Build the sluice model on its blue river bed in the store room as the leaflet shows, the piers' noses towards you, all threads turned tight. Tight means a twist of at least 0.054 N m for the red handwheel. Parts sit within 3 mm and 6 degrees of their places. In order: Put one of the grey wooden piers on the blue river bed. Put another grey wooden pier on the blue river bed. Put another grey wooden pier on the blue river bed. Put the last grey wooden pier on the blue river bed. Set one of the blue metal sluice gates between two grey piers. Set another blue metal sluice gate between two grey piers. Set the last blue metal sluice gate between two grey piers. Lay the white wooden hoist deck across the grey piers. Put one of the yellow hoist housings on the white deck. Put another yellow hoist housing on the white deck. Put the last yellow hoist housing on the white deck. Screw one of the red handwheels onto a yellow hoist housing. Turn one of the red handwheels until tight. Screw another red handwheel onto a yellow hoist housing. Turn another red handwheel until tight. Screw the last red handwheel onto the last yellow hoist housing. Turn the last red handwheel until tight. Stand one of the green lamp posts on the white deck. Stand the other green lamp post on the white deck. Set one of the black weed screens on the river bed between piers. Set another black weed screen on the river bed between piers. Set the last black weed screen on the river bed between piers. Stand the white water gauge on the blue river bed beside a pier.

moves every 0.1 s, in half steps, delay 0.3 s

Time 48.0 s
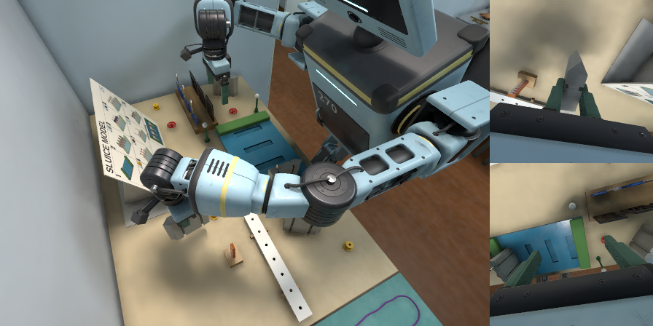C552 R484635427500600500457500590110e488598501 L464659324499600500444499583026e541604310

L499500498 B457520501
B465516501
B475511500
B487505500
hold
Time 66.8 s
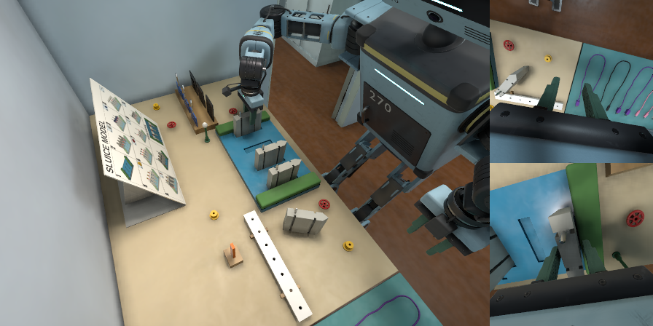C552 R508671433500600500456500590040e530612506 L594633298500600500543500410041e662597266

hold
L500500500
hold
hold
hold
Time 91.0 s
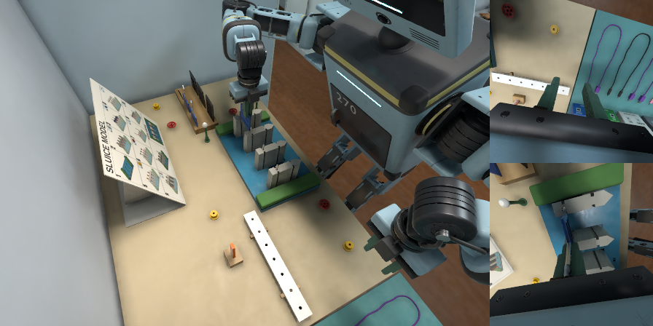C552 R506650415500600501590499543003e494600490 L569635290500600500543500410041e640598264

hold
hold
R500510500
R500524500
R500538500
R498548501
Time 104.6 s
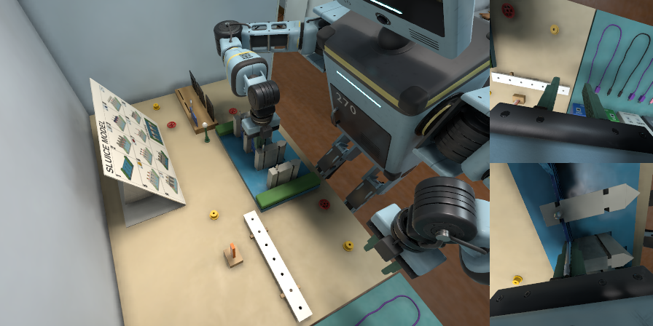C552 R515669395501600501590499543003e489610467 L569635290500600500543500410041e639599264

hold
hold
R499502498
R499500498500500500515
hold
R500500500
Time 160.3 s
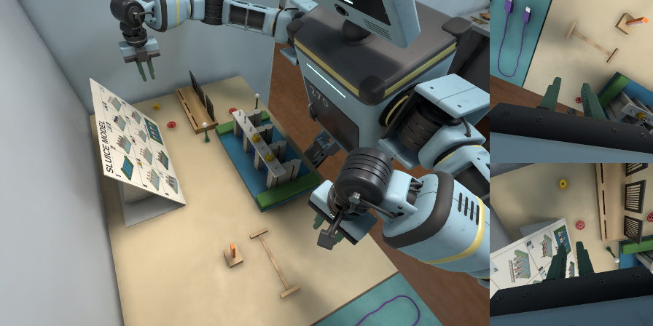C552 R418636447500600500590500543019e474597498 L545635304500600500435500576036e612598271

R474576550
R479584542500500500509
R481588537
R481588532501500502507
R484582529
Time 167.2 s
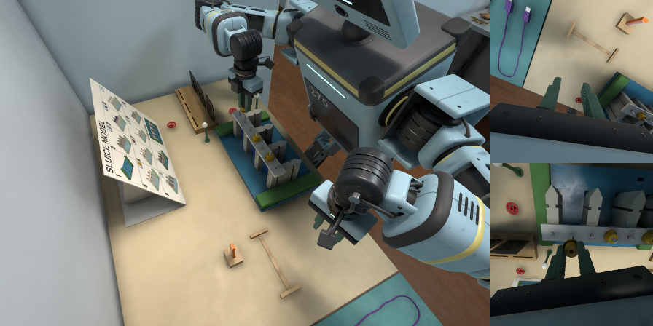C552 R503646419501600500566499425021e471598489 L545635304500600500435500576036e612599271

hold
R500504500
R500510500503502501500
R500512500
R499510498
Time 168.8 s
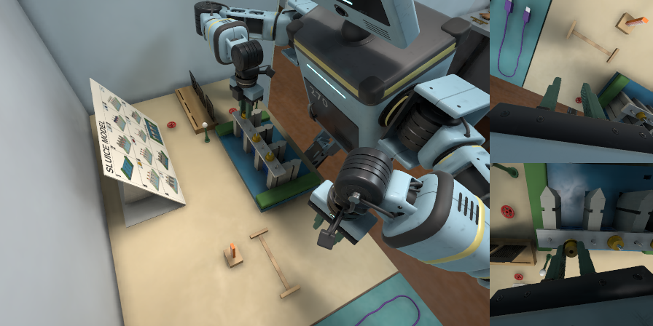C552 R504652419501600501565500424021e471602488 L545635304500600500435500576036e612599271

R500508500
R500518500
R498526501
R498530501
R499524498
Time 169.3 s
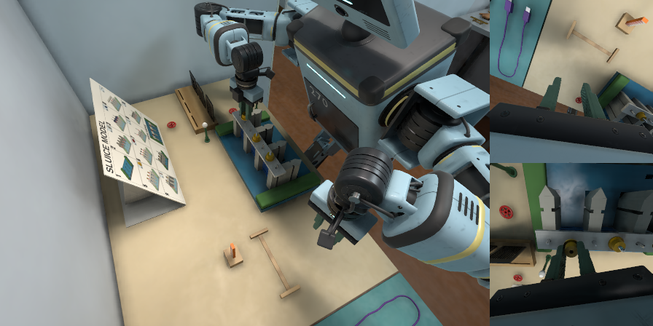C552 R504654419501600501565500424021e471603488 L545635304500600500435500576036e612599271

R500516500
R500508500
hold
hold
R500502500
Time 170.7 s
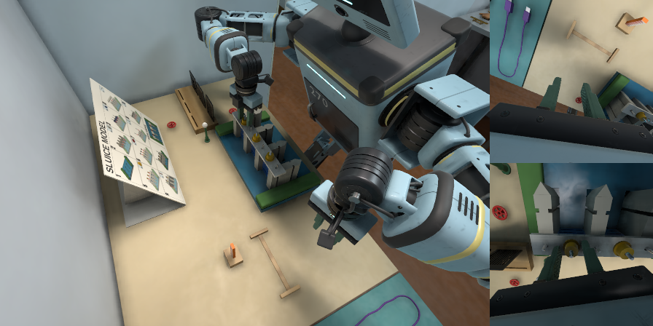C552 R504659419501600501565500424036e471607488 L545635304500600500435500576036e612599271

R491430504500488500505
R479440507500476500500
R466462512502462499500
R452482516502448499500
R442496518500438500500
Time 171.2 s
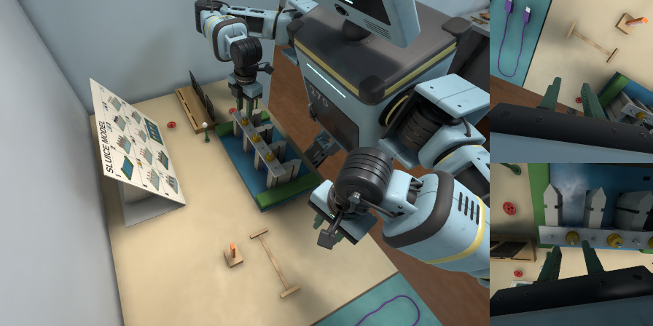C552 R503648419500600500568500427040e471599489 L545635304500600500435500576036e612598271

R437502521500434500500
R437500521500432500504
R439500520501430502500e512500528
R439502520501432502503
R437500521500432500500
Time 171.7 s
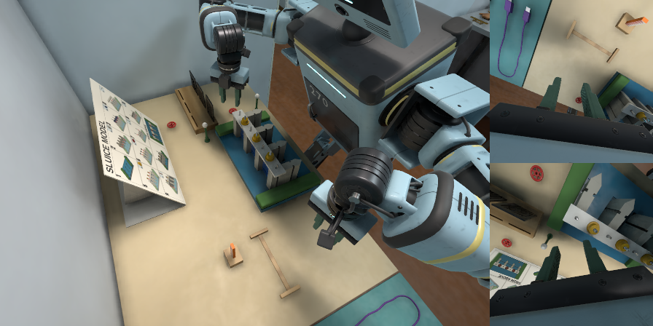C552 R489643424501600501595499469041e474600498 L545635304500600500435500576036e613598271

R437500521500432500500
R437500521500430500500
R439500520500430500504
R439502520501432502500
R439502520501432502503
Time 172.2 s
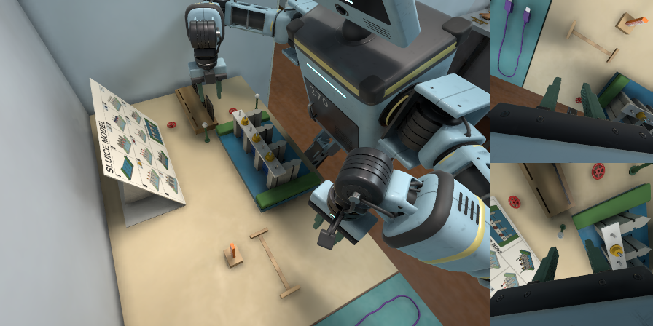C552 R472643429501600501594499533048e477601504 L545635304500600500435500576036e613598271

R439500520500432500500e501496502
R438500518500430500500e500494500
R438500518501430502500
R439500520501432502504
R439502520500432500500
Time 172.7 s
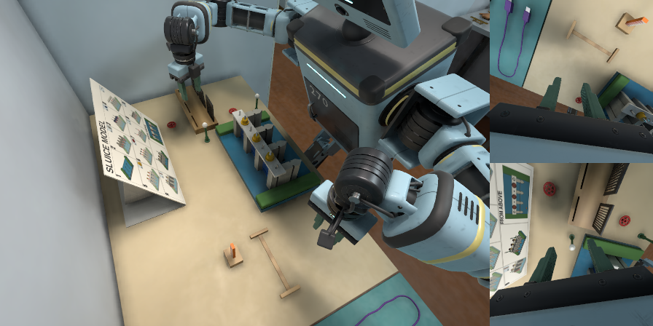C552 R455643435501600501555499584055e478602506 L545635304500600500435500576036e612598271

R439502520500432500500
R442506518501434502500
R448512516501440502503
R460532513500456500500
R473556507500472500500
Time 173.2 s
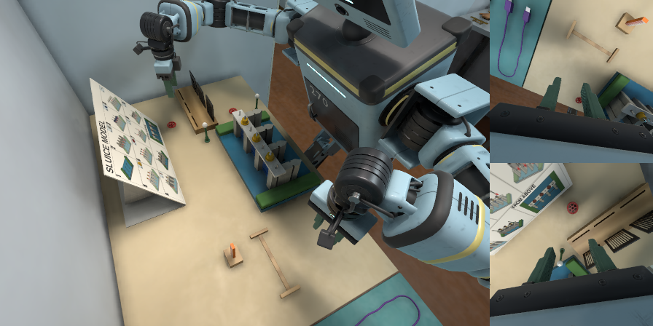C552 R438644440501600501493500600059e477602504 L545635304500600500435500576036e613598271

R486584504501484502500
R494600501e503530503
R498604501
R500596500
R500572500
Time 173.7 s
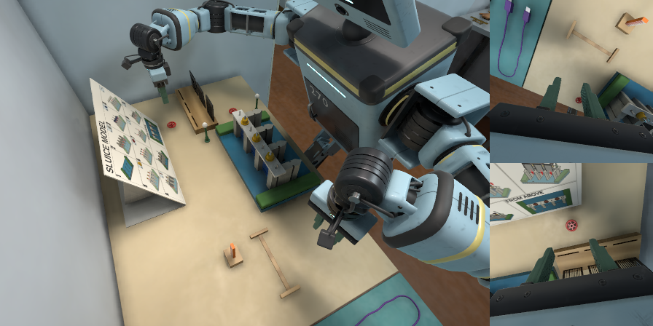C552 R428656443501600501457500590062e476607502 L545635304500600500435500576036e613598271

R500544500
R500520500
hold
hold
R500500500
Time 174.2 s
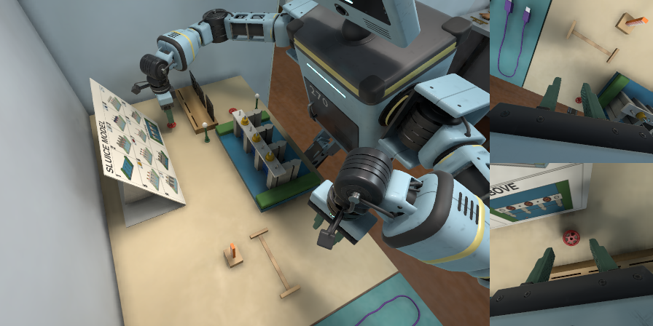C552 R428678443500600501457499590062e477614502 L545635304500600500435500576036e613598271

R500502500
R500512500
R500524500499500498500
R500538500
R498546501
R500540500
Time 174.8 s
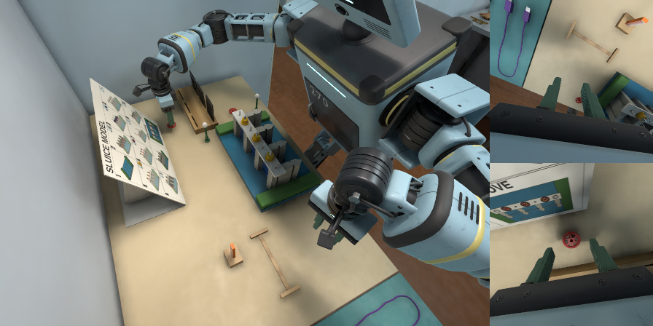C552 R428681443500600501457500590062e477615502 L545635304500600500435500576036e613598271

R500528500
R500514500
hold
hold
R500500500500500500460
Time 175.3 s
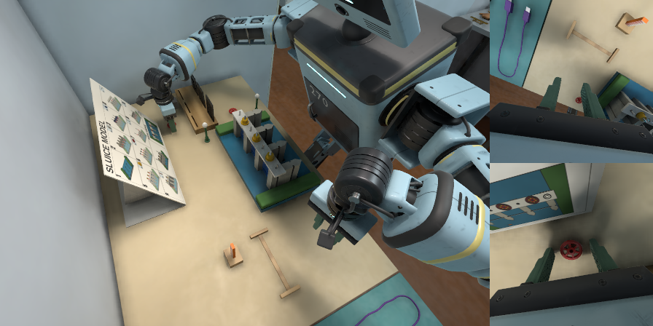C552 R428691444501600500457500590062e477619500 L545635304500600500435500576036e613598271

R500500500500500500460
R500500500500500500460
R500500500500500500461
hold
hold
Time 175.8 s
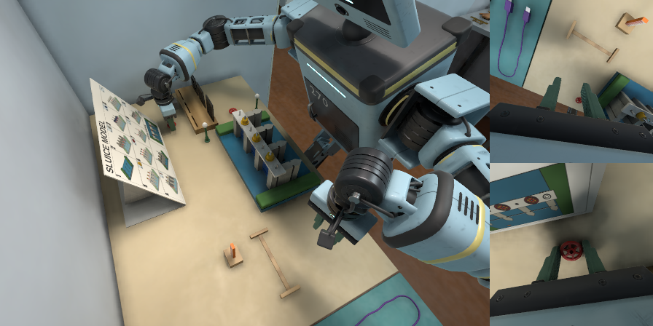C552 R428691444501600500457500590037e477619500 L545635304500600500435500576036e613598271

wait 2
R500484500
R500464500
R500436500
R501414502
R502398499
R502394499
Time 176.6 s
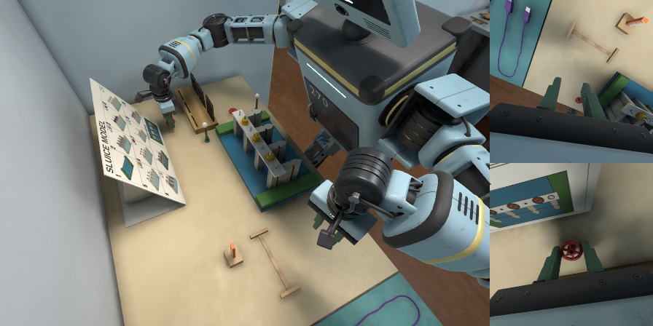C552 R428685444501600500457500590036e477618501 L545635304500600500435500576036e613598271

R503394501e497456503
R504396500499498498500e496454500
R515412496499494498500
R533434490500488500500
R556460483502478499500
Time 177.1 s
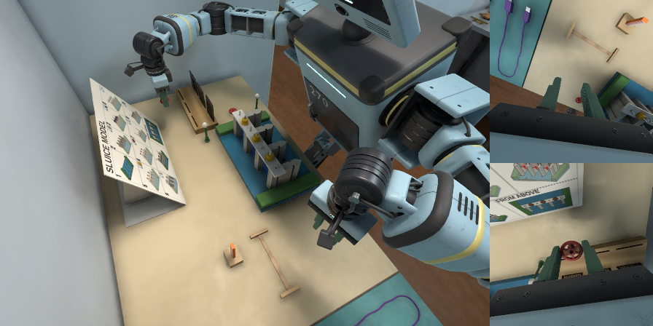C552 R428657444501600500457500590036e476608503 L545635304500600500435500576036e613598271

R574482475502470499500
R590496470500464500500
R600500468500460500500
R603502467499458498500
R603504467499460498500
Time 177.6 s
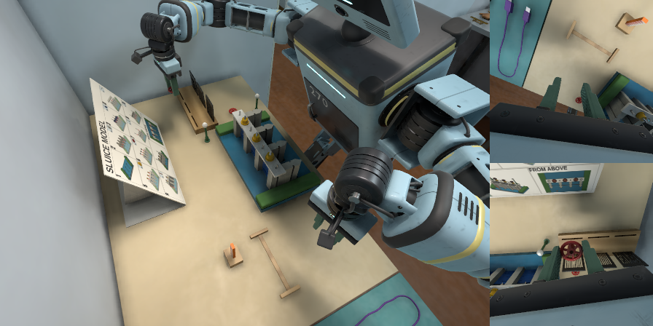C552 R442644439501600501440500580036e477602505 L545635304500600500435500576036e612599271

R605504466499460498500
R605502466499458498500e491498478
R604502464499458498500e487492469
R604504464499458498500
R603504467499460498500
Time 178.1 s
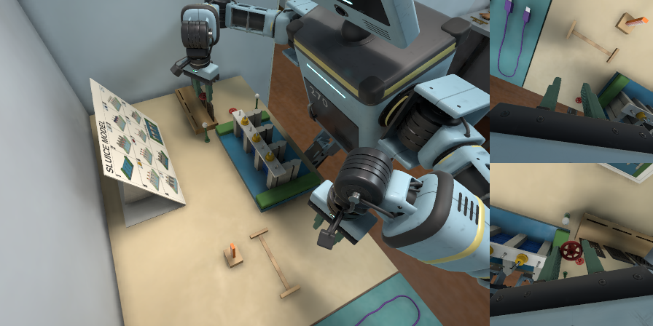C552 R471644430501600501414500551036e477603505 L545635304500600500435500576036e612599271

R595504468499462498500
R576508474499470498500
R555514481499478498500
R532520488500488500500
R514524496500496500500
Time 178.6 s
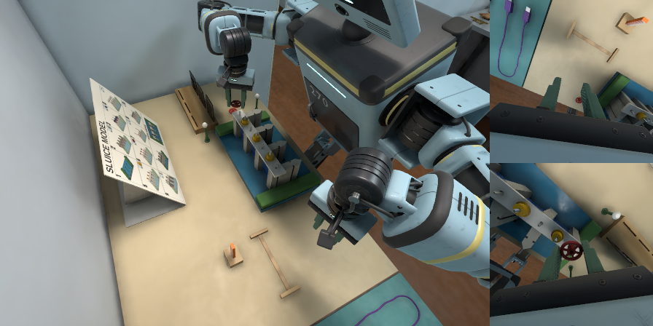C552 R498645421501600500401501515036e472602493 L545635304500600500435500576036e612598271

R504518498
R500506500
hold
hold
R497508499
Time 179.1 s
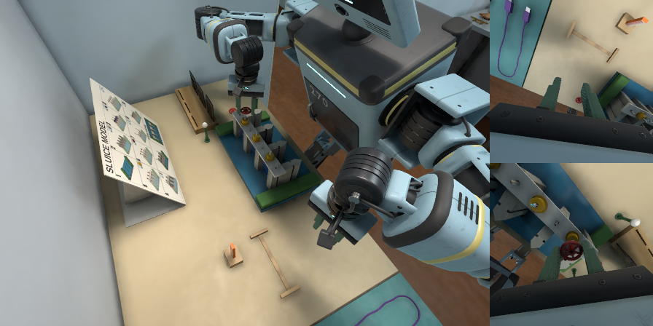C552 R504649419501600500400501508036e471605487 L545635304500600500435500576036e612598271

R496514500503500501500
hold
R500504500
hold
R500500500
hold
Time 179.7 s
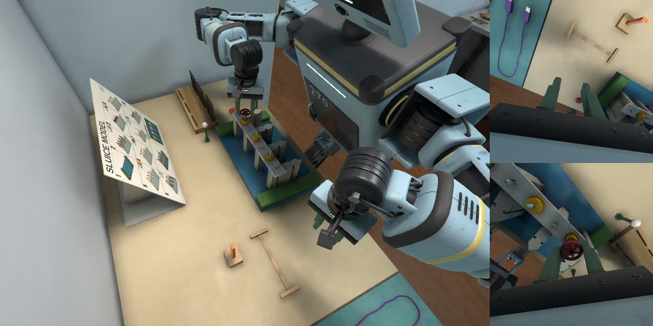C552 R504651419501600501400501508036e471606487 L545635304500600500435500576036e613598271

R500502500
R500506500
R500508500
R500508500
hold
R500502500
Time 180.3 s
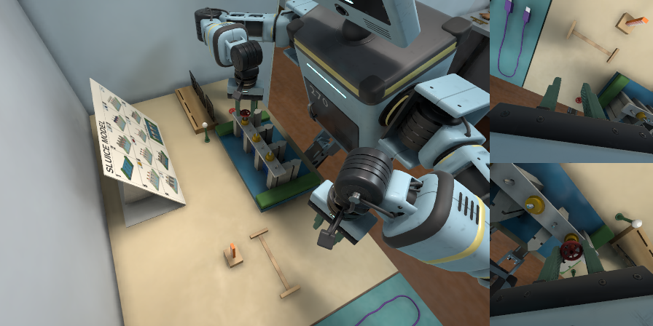C552 R504652419501600501400501508036e471607487 L545635304500600500435500576036e613598271

hold
hold
R500504500
R500508500
R500510500
R500508500500504500500e500498500
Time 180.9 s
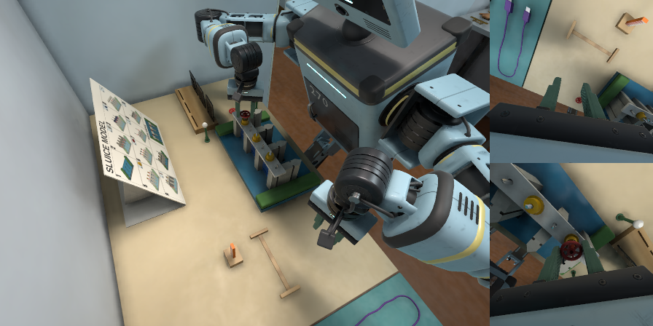C552 R504653419501600501400501508036e471607487 L545635304500600500435500576036e612598271

R500504500500532500500e500496500
R500502500500564500500
R500502500500590500500
R500502500500608500500e501498502
R500502500500616500500
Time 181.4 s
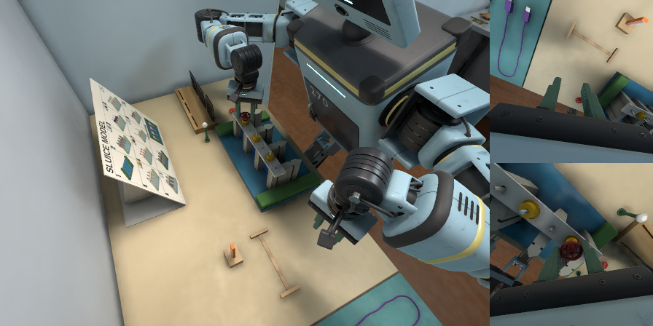C552 R504655419501600501403501524036e471608487 L545635304500600500435500576036e612598271

R500502500501616502500
R500502500501616502500
R500502500500616500500e500496500
R500502500500614500500
R499502498500614500500
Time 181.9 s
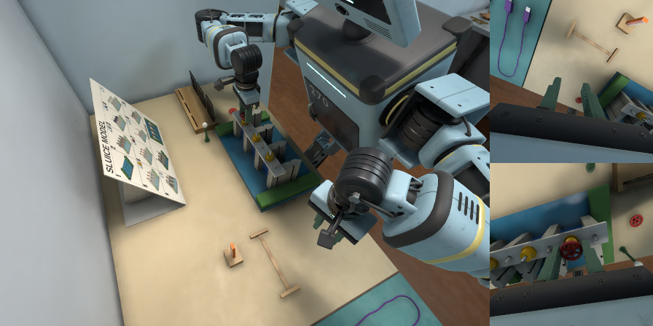C552 R504655419501600501471499596036e471608487 L545635304500600500435500576036e613598271

R499502498500616500500
R500502500501616502500e499496498
R500502500501614502500
R500502500500616500500
R500502500498616501500e501498502
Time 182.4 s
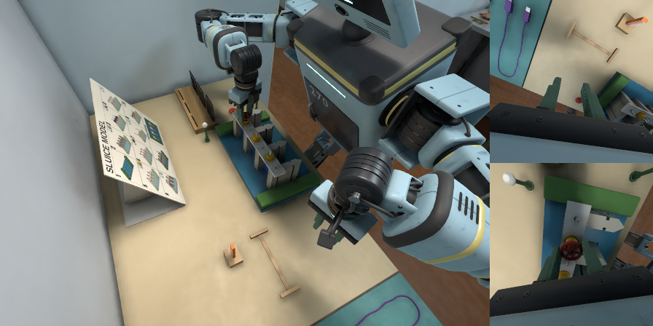C552 R504655419501600501572498569036e471608487 L545635304500600500435500576036e612598271

R500502500498616501500
R499500498500616500500
R499500498500614500500
R499500498501614502500e499494498
R500500500501614502500
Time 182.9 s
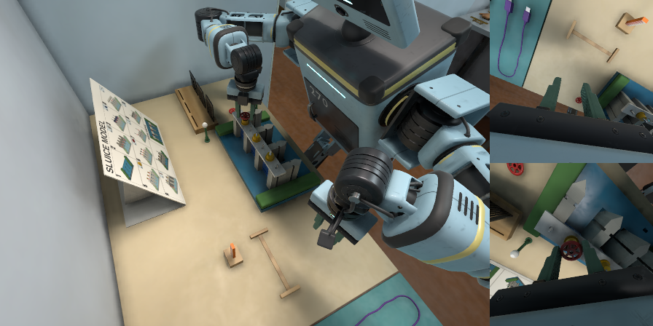C552 R504655419501600501594499466036e471607488 L545635304500600500435500576036e612599271

R500500500501616502500
R500500500500616500500e500498500
R500500500500616500500
R500500500500612500500
R499500498501598502500
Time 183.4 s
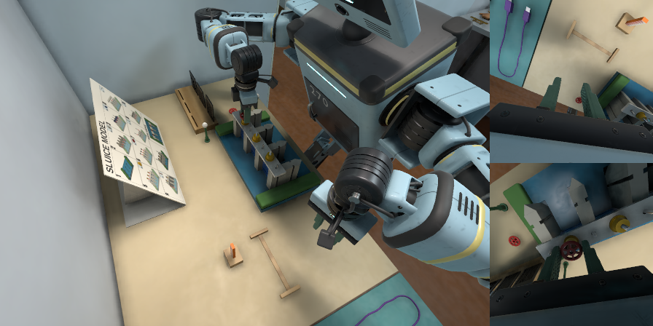C552 R504655419501600501513501401036e471607487 L545635304500600500435500576036e613598271

R499500498500578500500e500494500
R500500500498544501500
R500500500498514501515
R500500500500502500512
hold
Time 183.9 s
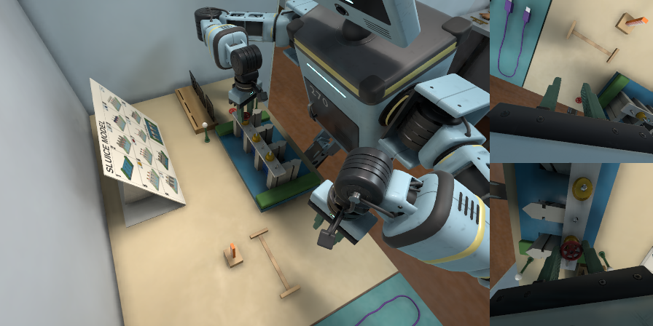C552 R504655419501600501431502428036e471606487 L545635304500600500435500576036e613598271

hold
hold
hold
R500500500500468500500
R500500500500434500500
R500500500500408500500
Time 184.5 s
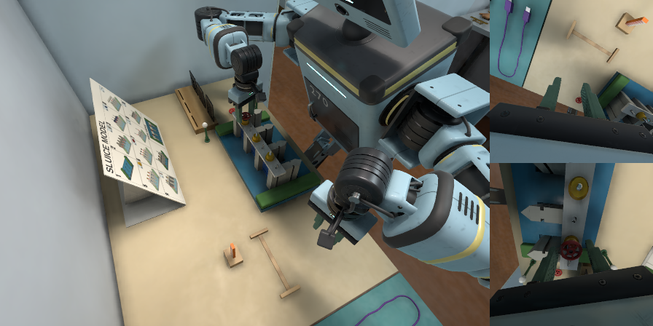C552 R504655419501600501429502430048e471606488 L545635304500600500435500576036e613598271

R500500500500392500500
R500500500500386500500e500496500
R500500500500384500500
R500500500500384500500
R500500500499386498500
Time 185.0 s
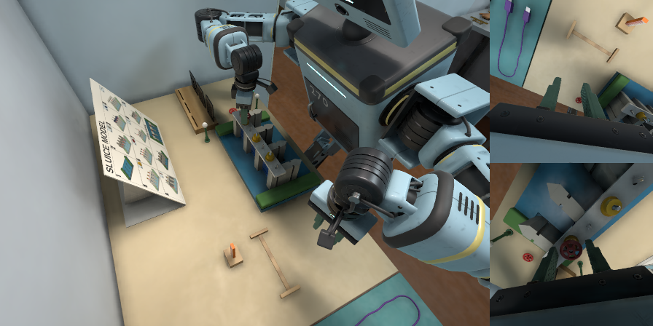C552 R504655419501600501498501400048e471607487 L545635304500600500435500576036e613598271

R500500500499386498500e501498502
R500500500500384500500
R500500500500384500500
R500500500500384500500
R500500500500384500500e500496500
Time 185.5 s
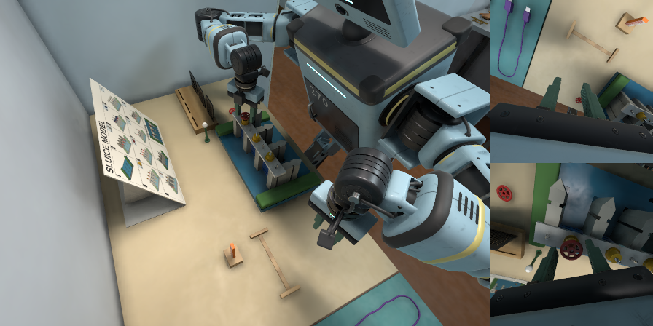C552 R504655419501600501588499453048e471607488 L545635304500600500435500576036e613598271

R500500500500384500500
R500500500500384500500
R500502500500386500500
R500500500500386500500e500498500
R500500500502384499500
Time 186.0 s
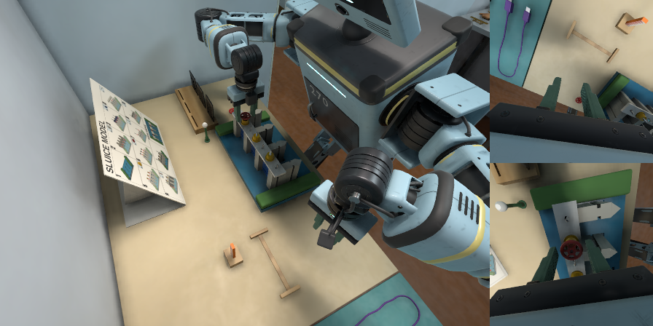C552 R504655419501600501581499558048e471607487 L545635304500600500435500576036e613598271

R500500500502384499500
R500500500499384498500e501498502
R498500501499384498500
R498500501500384500500
R500500500500386500500
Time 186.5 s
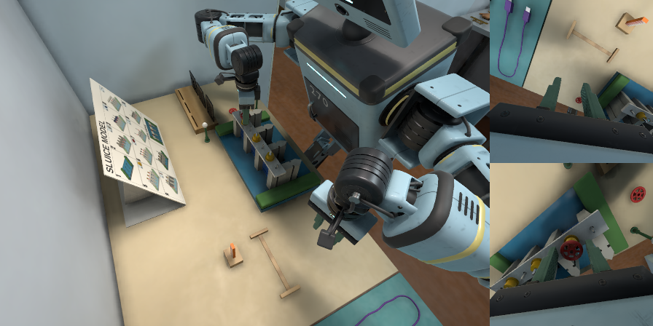C552 R504655419501600501485499599048e471608487 L545635304500600500435500576036e613598271

R502500499500388500500e499498498
R500500500500400500500
R500500500500422500497
R500500500500456500500
hold
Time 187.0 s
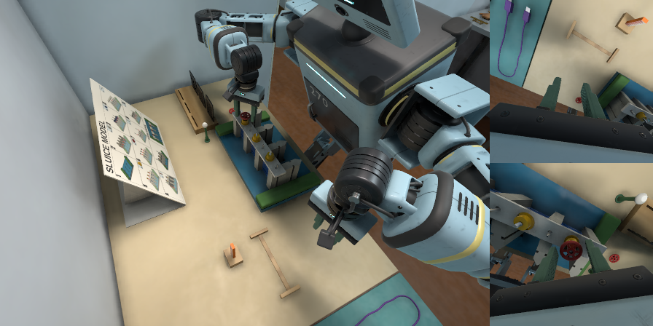C552 R504655419501600501406501533048e471608487 L545635304500600500435500576036e612598271

R500500500500498500497
hold
R500500500500502500497
hold
R500500500500500500497
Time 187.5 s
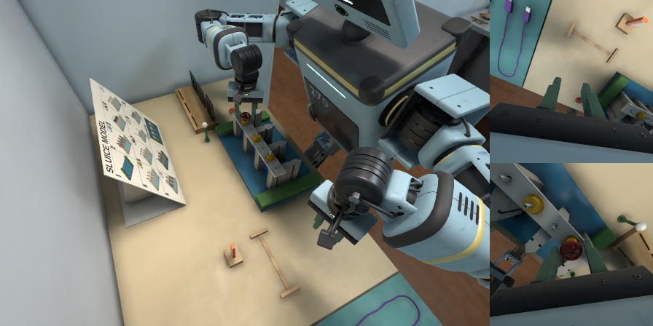C552 R504655419501600501400501505042e471608487 L545635304500600500435500576036e612598271

hold
R500500500500500500497
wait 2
R500500500500506500500
R500500500500530500500
R500500500500558500500
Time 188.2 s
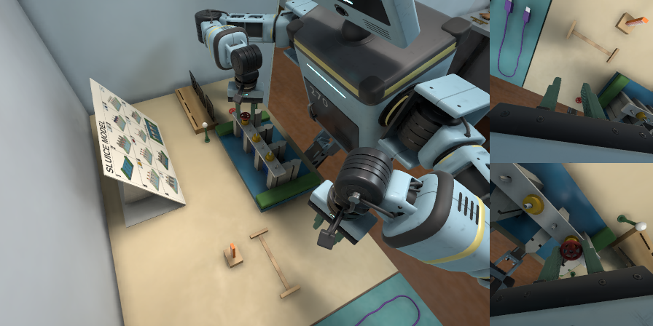C552 R504655419501600501400501506036e471608487 L545635304500600500435500576036e612598271

R500500500500582500500e500494500
R500500500500600500500
R500500500500606500500
R500500500500606500500
R500500500500608500500e501494497
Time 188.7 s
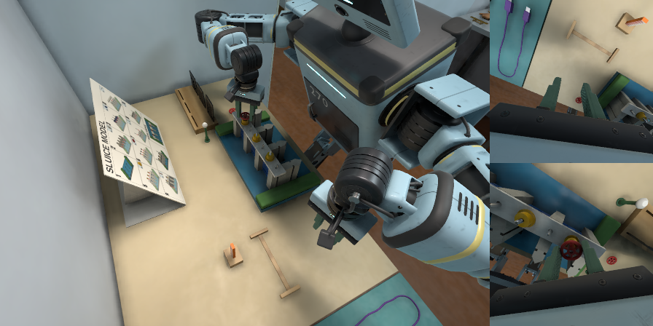C552 R504655419501600501410501545036e471608487 L545635304500600500435500576036e612598271

R500500500500608500500
R500500500500606500500
R500500500500606500500
R500500500501608502500e499496498
R500500500501608502500
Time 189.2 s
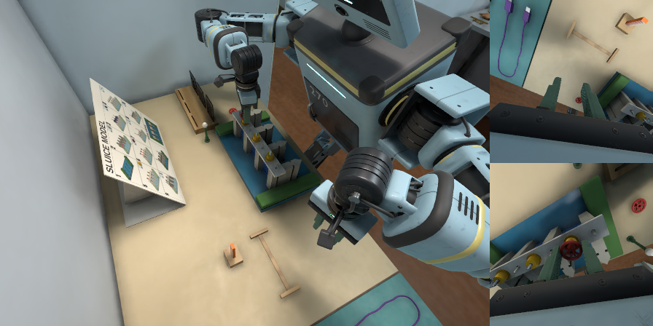C552 R504655419501600501491499600036e471608488 L545635304500600500435500576036e612598271

R500500500500606500500
R500500500500606500500e500498500
R500500500500608500500
R500500500500608500500
R500500500501606502500e498496501
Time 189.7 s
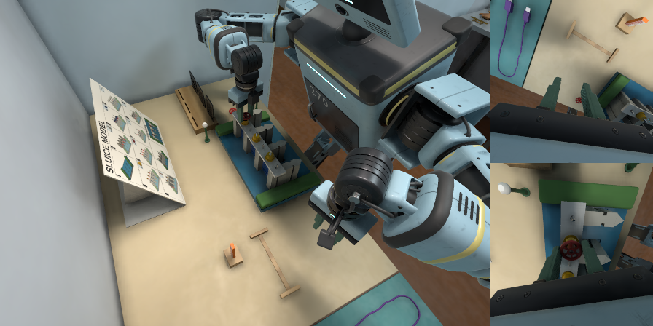C552 R504655419501600501580498560036e471608487 L545635304500600500435500576036e612598271

R500500500501606502500
R500500500498606501500
R500500500498606501500
R500500500500608500500e500494500
R499500498500604500500
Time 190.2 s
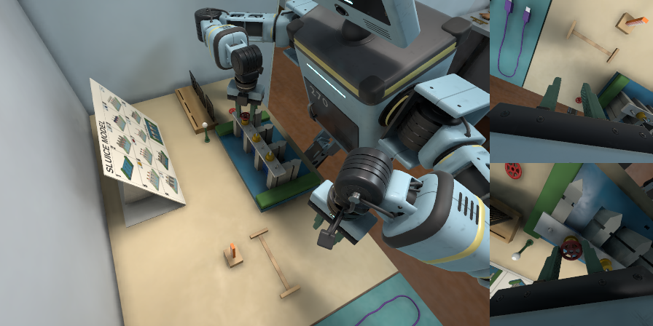C552 R504655419501600501593499462036e471607487 L545635304500600500435500576036e612598271

R499500498501592502500
R500500500500572500500
R500500500500540500500
R500500500500514500512
hold
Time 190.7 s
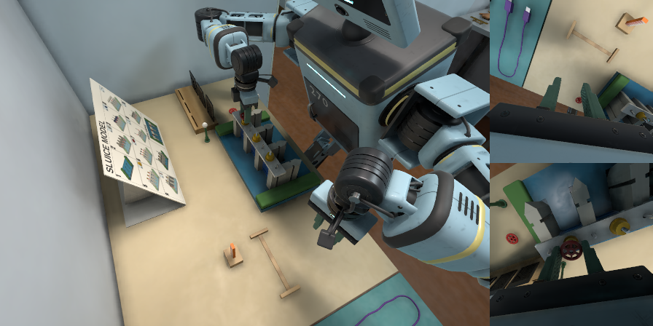C552 R504655419501600501521501402036e471607487 L545635304500600500435500576036e612598271

hold
hold
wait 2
R500500500500470500500
R500500500500438500500e500496500
R500500500500416500500
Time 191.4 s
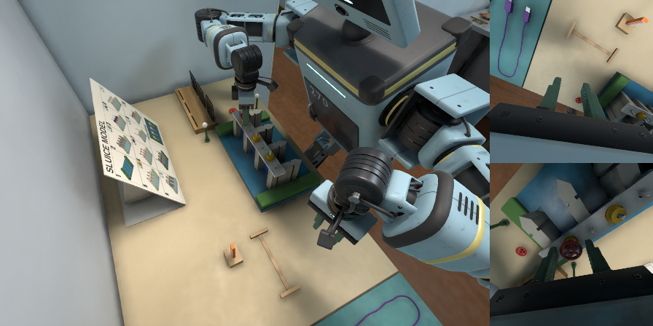C552 R504655419501600501503501400048e471607488 L545635304500600500435500576036e612598271

R500500500500400500500
R500500500500394500500
R500500500500394500500e500496500
R500500500500392500500
R500500500500394500500
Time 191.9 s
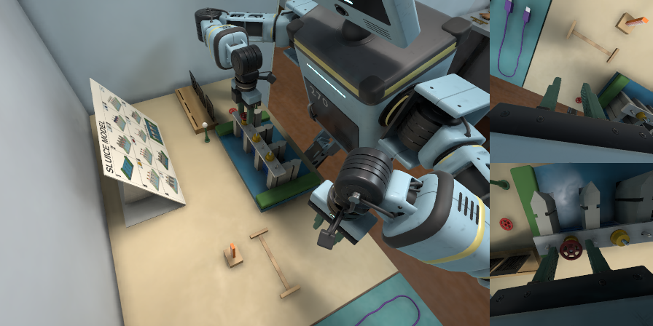C552 R504655419501600501559500420048e471607488 L545635304500600500435500576036e612598271

R500500500500394500500
R500500500500394500500e500498500
R500500500502392499500
R500500500502394499500
R500500500500394500500
